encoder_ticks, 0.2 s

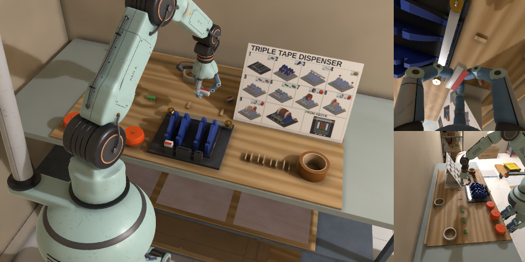R joints 14 32 94 2 46 -7, 503 -132 129, 0 0 -100, 99 -14 0, 15, tips 0 -21 133, 11 7 132, -10 7 132. Torso joints 280. Base. Camera -612 -445 1035, 69 21 -69, 32 -95 3
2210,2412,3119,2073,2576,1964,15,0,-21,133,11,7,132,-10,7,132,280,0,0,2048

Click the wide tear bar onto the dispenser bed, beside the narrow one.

2214,2388,3159,2074,2561,2062,0,0,-15,129,10,2,130,-8,1,129,280,0,0,2048
